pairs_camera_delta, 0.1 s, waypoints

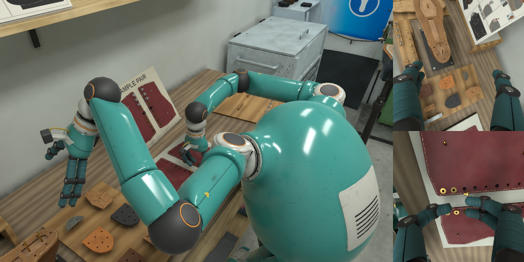R -1 130 1087, 0 81 58, -81 -34 48, 22, tips 0 -20 129, 12 19 131, -12 19 131. L -319 105 678, -54 77 33, -55 -63 55, 126, tips 0 75 145, 12 -74 147, -12 -74 147. Base. Camera 1611, 0 -81 -58

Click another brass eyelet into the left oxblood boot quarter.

R: position x=+0 y=+6 z=+5 rotation rx=+0.0 ry=+0.5 rz=+0.4 grip=-1 thumb thumb_x=+0 thumb_y=+0 thumb_z=+0 index index_x=+0 index_y=+0 index_z=+0 middle middle_x=+0 middle_y=+0 middle_z=+0 | L: rotation rx=+0.0 ry=+0.1 rz=+0.1 | base forward=+0 left=+0 turn_left=+0.0
